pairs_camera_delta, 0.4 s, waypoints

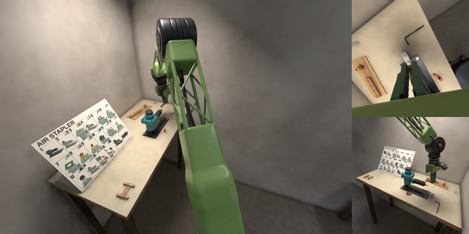R -75 -104 1139, 13 71 69, 79 34 -50, 10. Base. Head -23 35. Camera 707, 0 -82 -57

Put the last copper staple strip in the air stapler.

position x=-4 y=+22 z=+80 rotation rx=+2.2 ry=-13.2 rz=-10.6 grip=-10 | base forward=+0 left=+0 turn_left=+0.0
